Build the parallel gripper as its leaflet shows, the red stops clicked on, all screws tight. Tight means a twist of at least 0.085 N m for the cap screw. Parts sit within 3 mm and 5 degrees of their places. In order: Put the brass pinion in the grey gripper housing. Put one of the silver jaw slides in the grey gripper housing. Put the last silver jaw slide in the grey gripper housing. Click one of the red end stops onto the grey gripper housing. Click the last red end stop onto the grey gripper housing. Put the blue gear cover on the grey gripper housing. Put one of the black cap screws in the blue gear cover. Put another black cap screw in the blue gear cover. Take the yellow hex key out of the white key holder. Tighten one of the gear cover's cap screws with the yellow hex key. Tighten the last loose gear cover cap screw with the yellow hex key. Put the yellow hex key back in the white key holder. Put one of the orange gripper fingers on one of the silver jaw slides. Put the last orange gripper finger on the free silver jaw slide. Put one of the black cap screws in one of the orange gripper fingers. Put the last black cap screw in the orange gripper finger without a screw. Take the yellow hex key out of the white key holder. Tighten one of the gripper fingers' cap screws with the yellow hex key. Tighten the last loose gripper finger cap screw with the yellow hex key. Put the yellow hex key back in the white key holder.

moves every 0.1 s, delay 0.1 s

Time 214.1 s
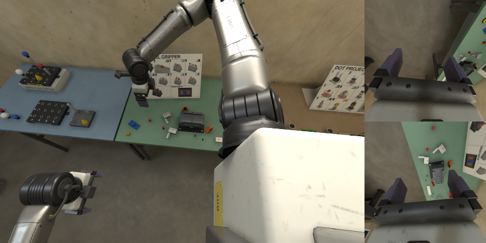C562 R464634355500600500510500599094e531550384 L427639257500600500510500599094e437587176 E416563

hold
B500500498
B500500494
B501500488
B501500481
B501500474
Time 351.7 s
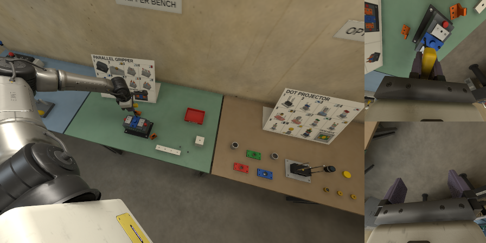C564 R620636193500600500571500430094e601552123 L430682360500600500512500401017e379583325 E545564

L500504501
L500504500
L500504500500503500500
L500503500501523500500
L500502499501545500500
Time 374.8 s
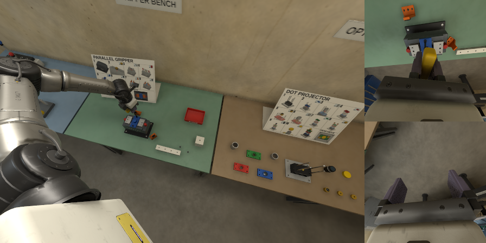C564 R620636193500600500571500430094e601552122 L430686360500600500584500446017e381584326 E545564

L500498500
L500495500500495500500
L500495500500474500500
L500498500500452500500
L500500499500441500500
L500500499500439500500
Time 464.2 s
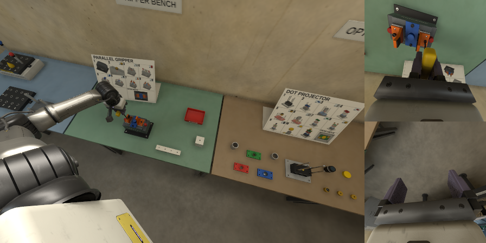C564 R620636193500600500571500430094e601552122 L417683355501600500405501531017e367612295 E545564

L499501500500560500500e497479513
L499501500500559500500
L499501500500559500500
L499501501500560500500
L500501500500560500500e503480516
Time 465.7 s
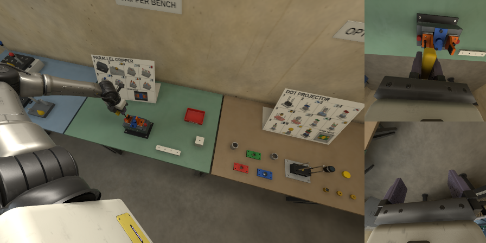C564 R620636193500600500571500430094e601552123 L417684356500600500594500466017e371581318 E545564

hold
L500498499e497501497
L500495499500496500500e493507491
L499495500500475500500e490517484
L499497500500452500500e491521483
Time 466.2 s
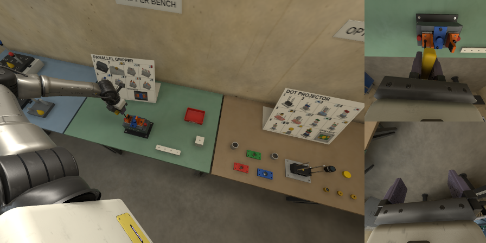C564 R620636193500600500571500430094e601552122 L417682355500600500593500463017e370582317 E545564

L500500500500441500500
L500500500500439500500
L500500500500439500500
L500500500500439500500
L500500499500440500500e497525481
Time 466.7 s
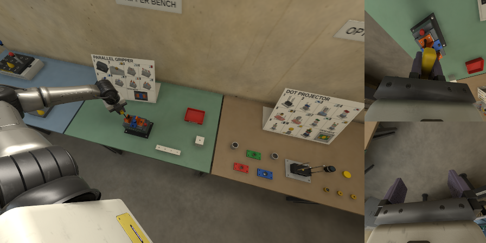C564 R620636193500600500571500430094e601552122 L417682356500600500583500556017e366593308 E545564

L500500499500440500500
L500500499500440500500
L500500500501441500500e501519487
L500500499500441500500
L501500499500440500500
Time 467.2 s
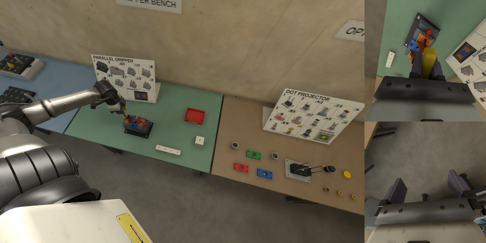C564 R620636193500600500571500430094e601552123 L417682355500600500477500597017e366605299 E545564

L501500499500439500500
L501500500500439501500
L501500500500439501500e513531482
L501500500500439500500
L501501499500440500500
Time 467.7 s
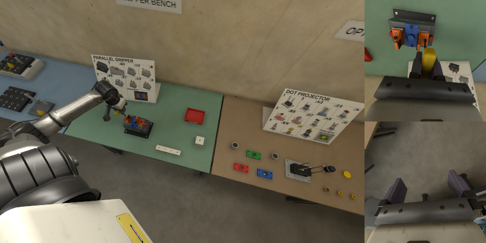C564 R620636193500600500571500430094e601552122 L417682355500600500402500521017e370619290 E545564

L500500500500439500500e520532484
L501500501500439500500
L501501500500439500500
L501500501500440501500
L500500500500440501500e534529488
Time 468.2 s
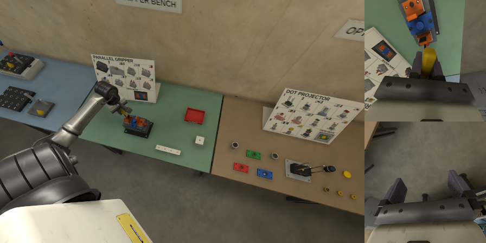C564 R620636193500600500571500430094e601552122 L417682355501600500430501428017e381636282 E545564

L500500501500440500500e531524491
L501501500500443500500e517512496
L500503501500462500500e503502501
L499505501e494496502
L499504500500517500500e470475511
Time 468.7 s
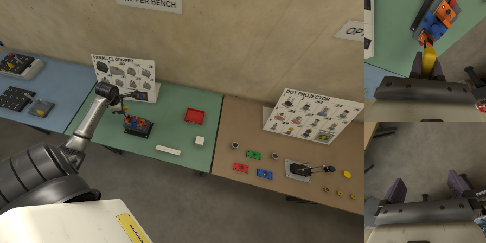C564 R620636193500600500571500430094e601552123 L417683355500600500523500403017e392645278 E545564

L500502500500544500500e458462517
L499501499500558500500
L500501498500561500500
L500501498500561500500
L500501499499561500500
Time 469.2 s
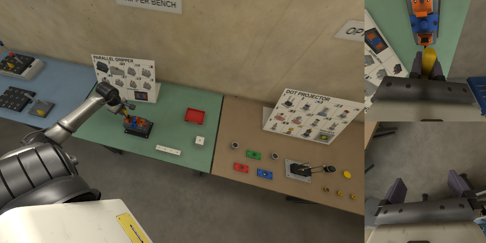C564 R620636193500600500571500430094e601552123 L417683355500600500441501419017e376629285 E545564

L500501499500561500500
L499501499500561500500
L499501499500561500500
L499501500500561501500
L499501500500560501500e495475517
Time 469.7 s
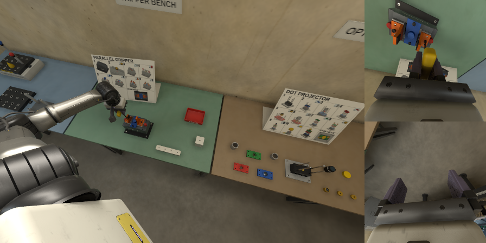C564 R620636193500600500571500430094e601552123 L417684355501600500402501518017e367612295 E545564

L499501500500560500500
L499501500500560500500e498482512
L500501500500559500500
L500501500500559500500
L500501501500560500500
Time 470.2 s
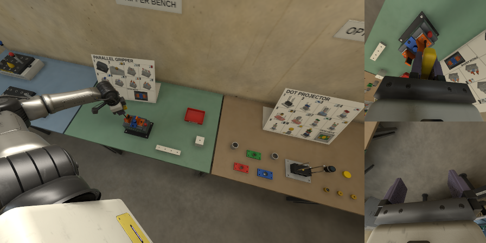C564 R620636193500600500571500430094e601552122 L416683355500600500472500596017e366600303 E545564

L500501501500561500500
L501501500500561500500
L501501500500561500500
L501501500500561500500
L501501500500561500500
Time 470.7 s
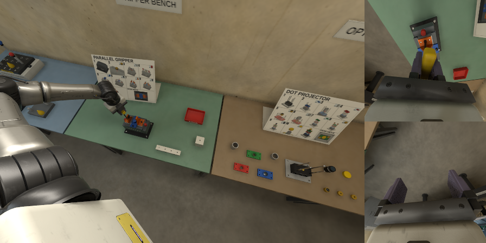C564 R620636193500600500571500430094e601552122 L417683356500600500574500567017e368587313 E545564

L501501499500561500500
L501501499500560500500e507490510
L501501499500558501500e503497504
L501501499499543501500
L500501499499520500500
